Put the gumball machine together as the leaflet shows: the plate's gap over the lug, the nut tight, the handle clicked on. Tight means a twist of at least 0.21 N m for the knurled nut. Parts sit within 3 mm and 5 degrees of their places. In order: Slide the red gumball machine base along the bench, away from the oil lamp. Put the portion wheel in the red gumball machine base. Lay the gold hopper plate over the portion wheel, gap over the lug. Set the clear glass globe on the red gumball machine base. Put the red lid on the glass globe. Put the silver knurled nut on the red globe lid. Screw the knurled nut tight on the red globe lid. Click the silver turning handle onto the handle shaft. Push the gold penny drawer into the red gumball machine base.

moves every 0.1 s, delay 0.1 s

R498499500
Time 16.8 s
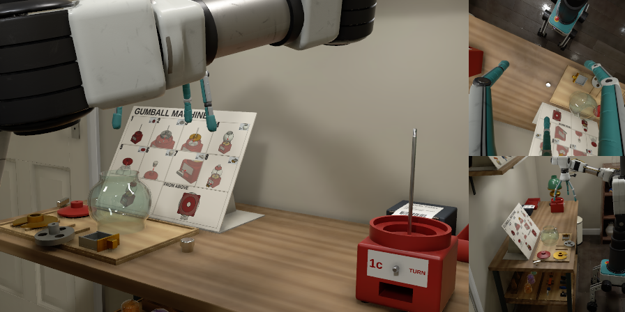C509 R472521487499600500426500567175t500404700i583548700m417548700e531475426

R500499499500498500500
R504500498500494499500e503496494
R511501496499486498500e506491487
R518503495498477498500e507483482
R526505493497469497500e508479476
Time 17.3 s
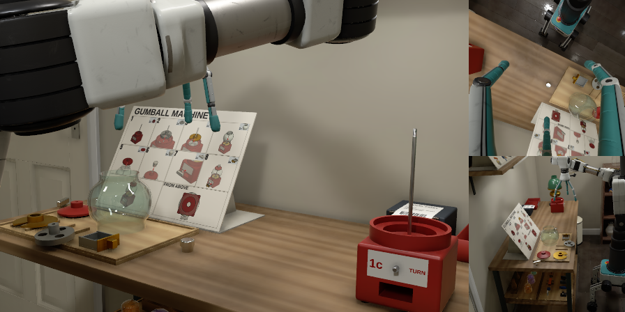C509 R474521487500600500422500563175t500404700i583548700m417548700e531474424

R532507492497463497500e509474470
R536508492496461497500e509480472
R536508491496459497500e510490475
R536508492495459497500e509495479
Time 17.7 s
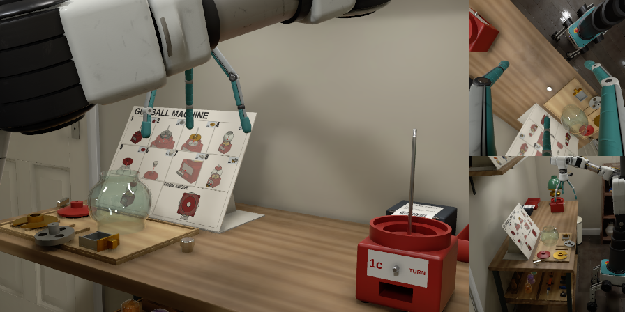C509 R483523484504600497405504530175t500404700i583548700m417548700e534467416

R536508493495459498500e507496482
R535507493494459498500
R535506492494459498500e508501483
R535506491493459498500e506498484
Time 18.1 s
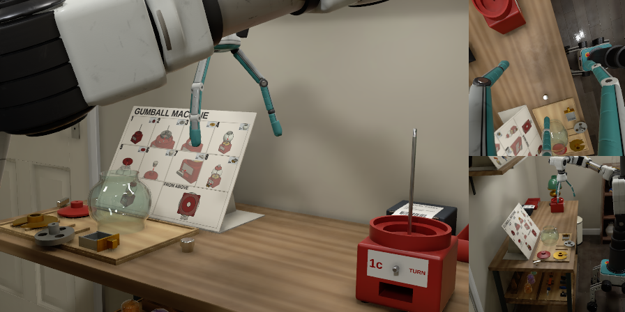C509 R496526481508600494401507485175t500404700i583548700m417548700e536465410

R535506490493459498500e506496482
R535507490492459499500
R535508491492459499500
R535508492491459500500e506502486
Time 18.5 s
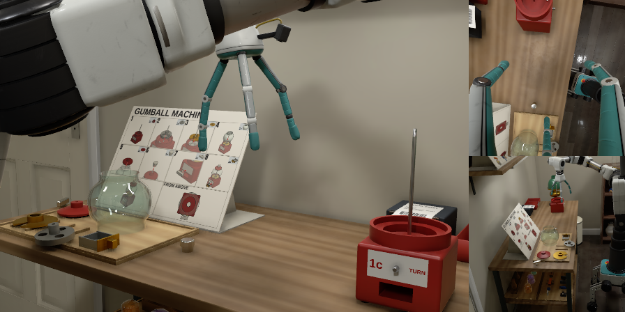C509 R508528477513599491418505442175t500404700i583548700m417548700e538465404

R536507492491459500500e504498486
R536504492490459500500e503496486
R536504492490459500500
R536505492490460500500
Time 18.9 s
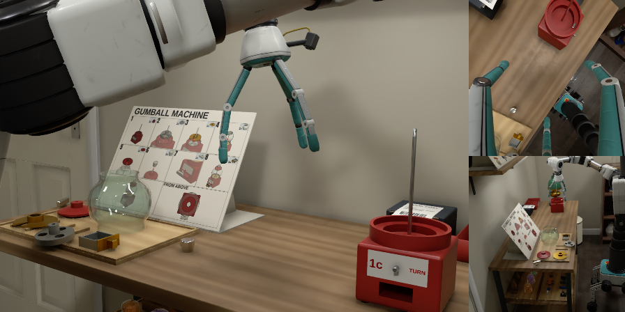C509 R521531474517598488452497412175t500404700i583548700m417548700e540465400

R536507492489460501500
R536508491489460501500
R535510491488460502500
R535511490488460502500
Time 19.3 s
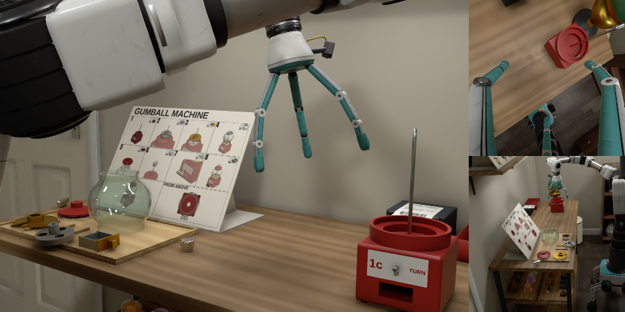C509 R533533471522596485495486401175t500404700i583548700m417548700e541466397

R534511491487460502500
R533512490487460502500e504505491
R533514491486461502500
R531515490487462502500
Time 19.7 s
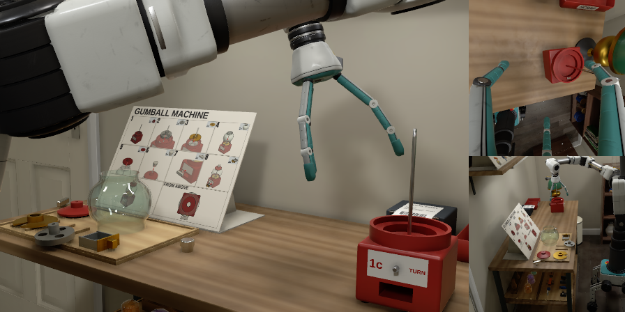C509 R546537468526595482538473412175t500404700i583548700m417548700e543469394

R528516490487464503500
R522515491489470503500
R515512492491477502500
R507508495494486501500
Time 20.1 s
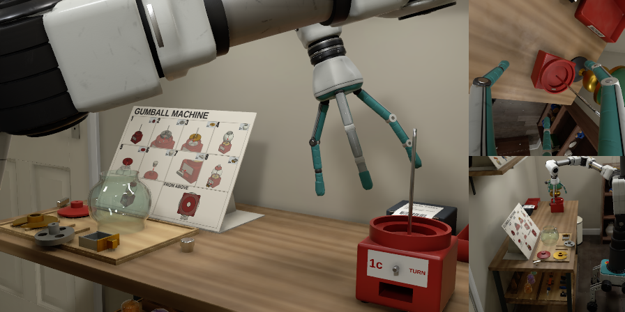C509 R556542465530593480570464438175t500404700i583548700m417548700e544471391

hold
R500501499499497500500
hold
hold
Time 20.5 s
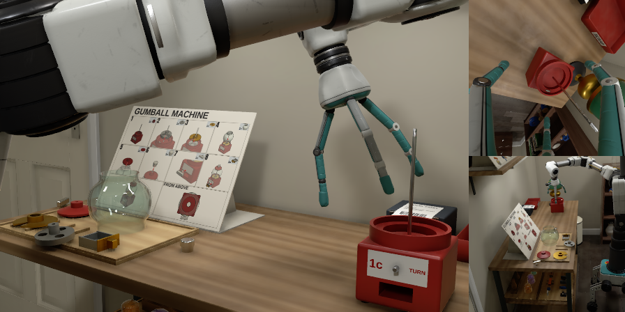C509 R559544463532593479578462450175t500404700i583548700m417548700e544472390

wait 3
R497498500
R497497500
hold
hold
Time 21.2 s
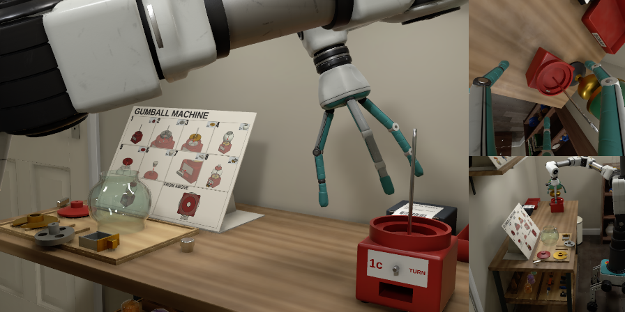C509 R558544463532593480578462450175t500404700i583548700m417548700e544472390

R498498500
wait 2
R500503499t500503500i499499500m501499500
R504508497t500509503i488493504m512493504
R510518493t500502500i498499500m502499500
R517526489t500505501i494497502m506497502
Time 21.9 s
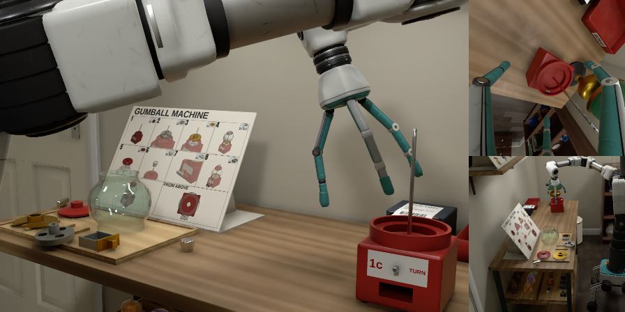C509 R559546463532593480578462450166t500410701i577544702m423544702e545473389

R522535485t500515503i482490504m518490504
R525539484t500501500i499500500m501500500
R523537485t500507501i490494501m510494501
R519530488t500492496i511506495m489506495
